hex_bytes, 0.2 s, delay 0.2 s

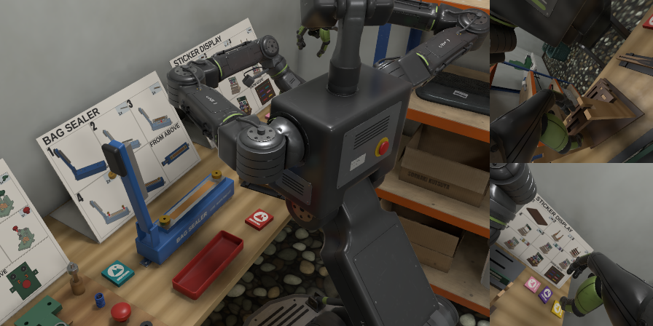R 204 670 1476, -14 97 20, -82 -22 52, 45, tips 15 17 124, 24 77 125, 6 76 125, -10 40 66, -21 39 59. L 152 801 1308, 13 95 30, -78 -9 62, 44, tips 16 -17 124, 24 -76 125, 7 -77 125, -10 -40 66, -22 -40 58. Base. Camera 946, 0 60 80, 100 0 0

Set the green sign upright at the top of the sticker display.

8008008008008008008988008008008008008008008008008008008008008008008679CD8A084877877889F80080080080080080080080080080080080080A80D808800800800
